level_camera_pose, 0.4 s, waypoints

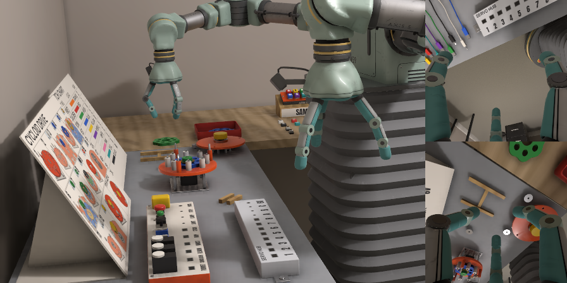R -149 368 1921, 0 100 -1, 100 0 9, 62, tips 0 -39 146, 34 19 147, -34 20 146. L 184 285 1078, 0 100 0, -21 0 98, 142, tips 0 82 147, 71 -41 147, -71 -41 147. Base. Camera 494, -1 23 97, 100 6 0
R463592730500600499600500509062t500500500i500500500m500500500 L546571520500600500479500598142t500500500i500500500m500500500 B500500500

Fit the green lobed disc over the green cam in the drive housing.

R456595765500600500600500504061i499499500
